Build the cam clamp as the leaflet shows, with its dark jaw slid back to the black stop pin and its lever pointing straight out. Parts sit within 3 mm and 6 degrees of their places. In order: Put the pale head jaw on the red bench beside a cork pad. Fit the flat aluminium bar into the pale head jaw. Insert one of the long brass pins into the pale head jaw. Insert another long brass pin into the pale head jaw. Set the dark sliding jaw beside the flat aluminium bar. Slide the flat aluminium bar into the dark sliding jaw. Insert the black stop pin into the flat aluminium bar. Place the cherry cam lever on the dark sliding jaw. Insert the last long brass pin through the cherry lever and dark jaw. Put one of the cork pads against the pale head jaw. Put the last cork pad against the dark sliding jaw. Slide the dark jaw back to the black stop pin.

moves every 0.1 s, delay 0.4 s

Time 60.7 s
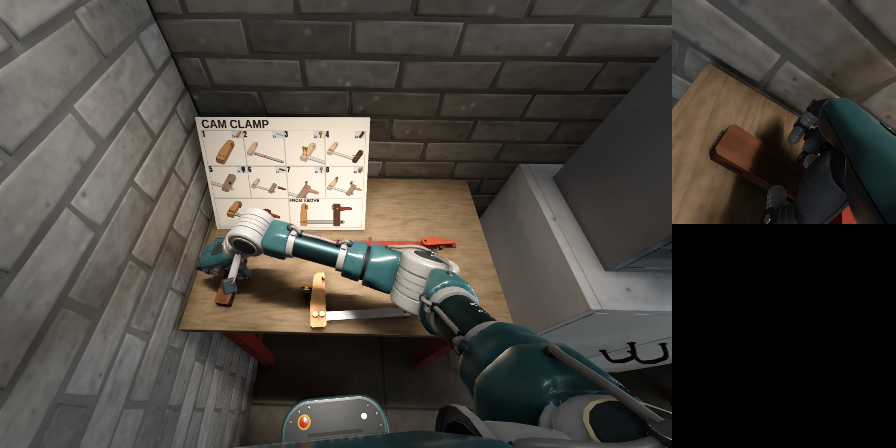C556 R437661322500600500401500513030t516516607i516577608m507544574r490540566l479539560e540613298 E495555

hold
R499501499
hold
hold
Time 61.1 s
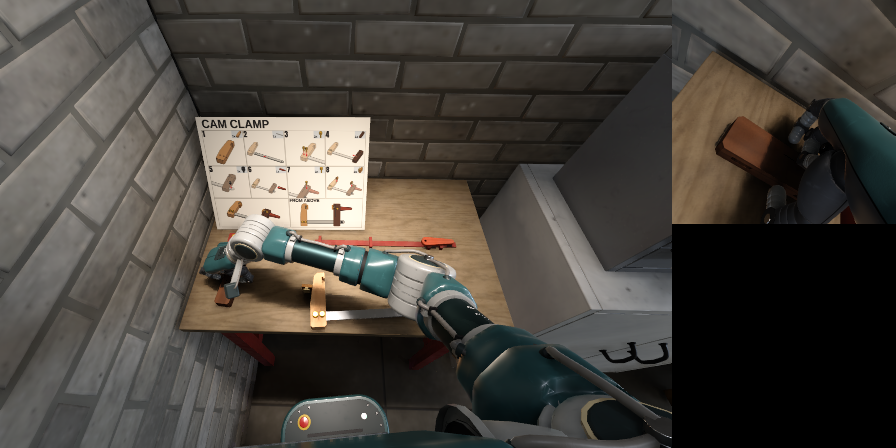C556 R437666323500600500401500513030t516516607i516577608m507544574r490540566l479539560e539614297 E495555

Rt500502500i500497500
Rt501505500i500495500
Ri500495500
Rt501505500i501495500
Ri500495500
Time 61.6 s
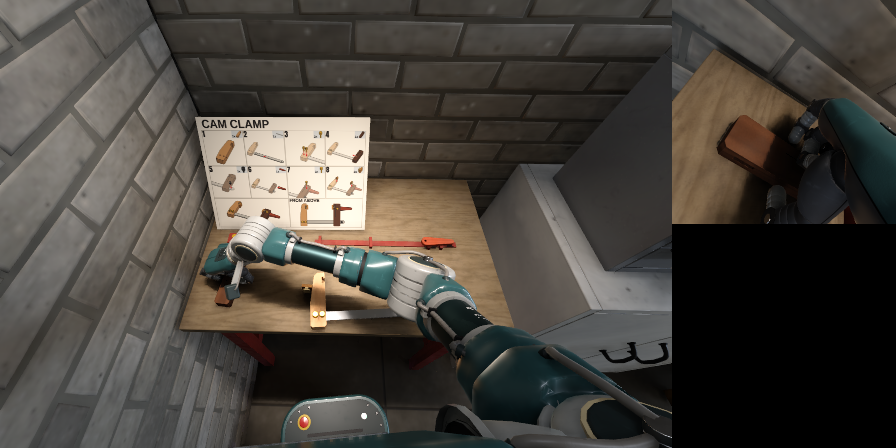C556 R437667322500600500401500513030t516516607i516577608m507544574r490540566l479539560e539615296 E495555

Rt500502499i500495500
R500499499t499499499i500498499
R500495499t500504498i501495497m500500498r500500498l500500498
R500490499t501509498i502491496m500500497r500500497
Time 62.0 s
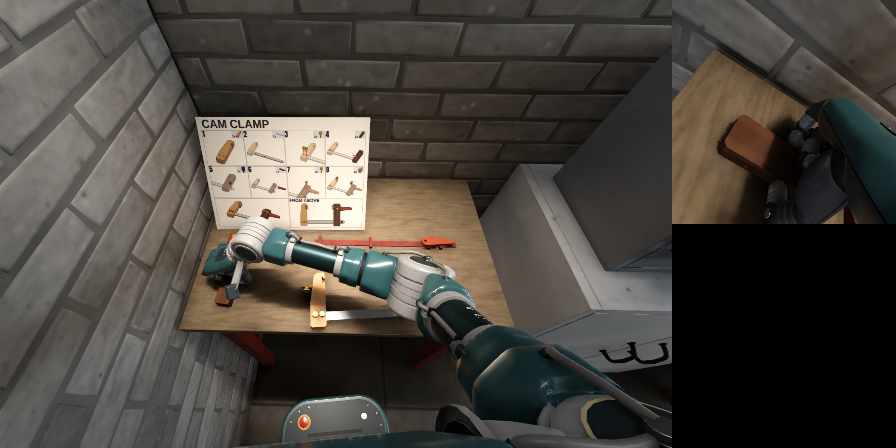C556 R437667322500600500401500513022t517521607i517572608m507544574r490540566l479539560e539615296 E495555

R502484499t501511497i502490496m500500497r500500497l501500497
R506481498t501512497i502488496m500500497r500500497
R517481498t501512496m500500497r500500497l501501498
R529483497m500500497r500500497l501501498e530494505
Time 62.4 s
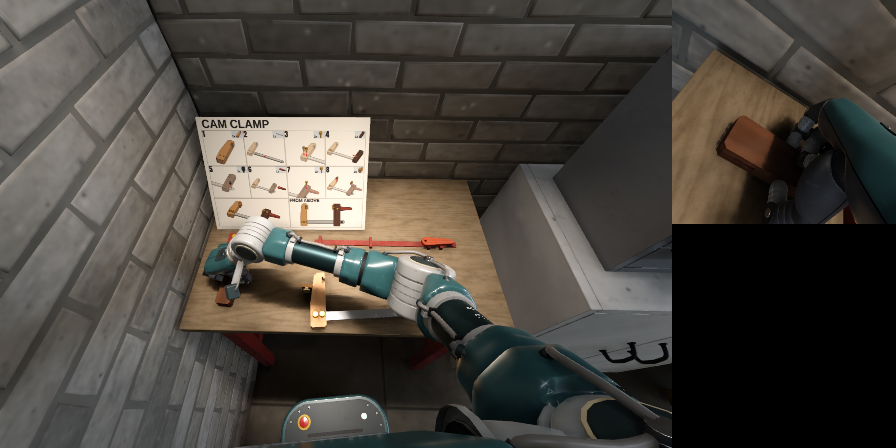C556 R437666322500600500401500513020t516521606i517569607m507544573r490540566l479539559e539615296 E495555

R541487497500498500500m500500497r500500497l500500498
R550493496i502487495m500500497l500500498
R556497495499497500500m500500497r500501497l500500498
R558499495499497500500
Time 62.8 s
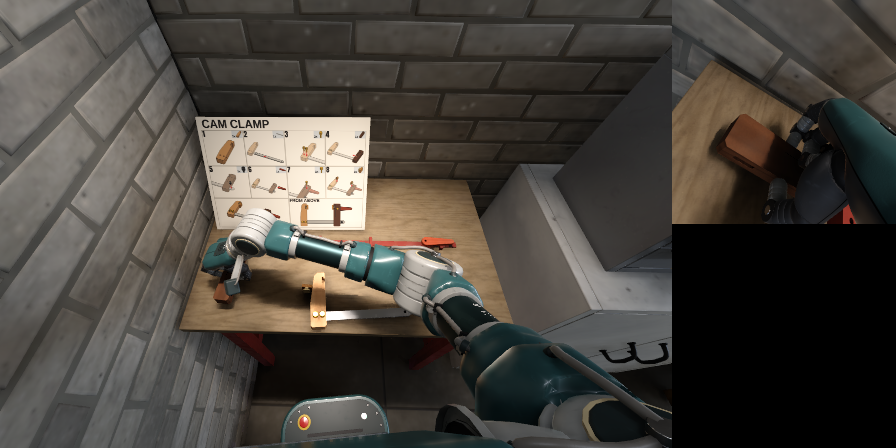C556 R441659322500600500401500513019t517522607i517569608m507544569r490540562l479540556e543613298 E495555

R558500495500496500500m500501498l500501498
R558501495500496499500
R557501495499496499500m500501498r499501499
R557500495499496499500
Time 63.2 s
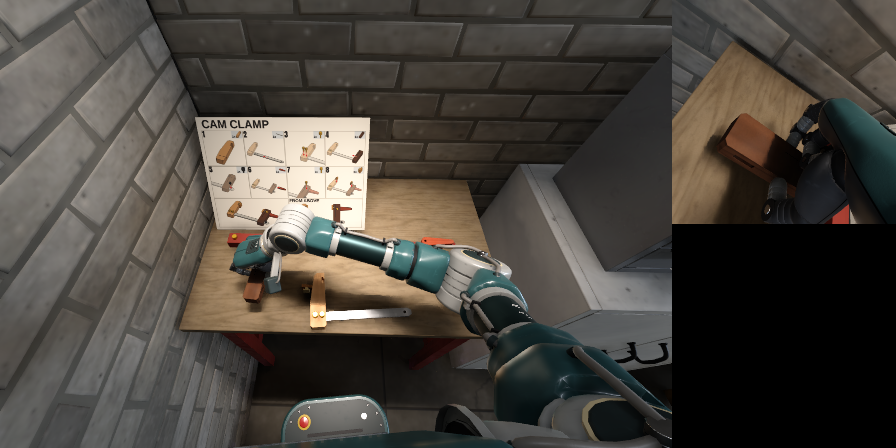C556 R460656321500600500401500511019t517523607i517569608m507544565r490540559l479540553e562612297 E495555

R558500495500496500500
R558500495500497500500i502487494r500502499l500501499
R558500495499497499500
R557500496499496499500
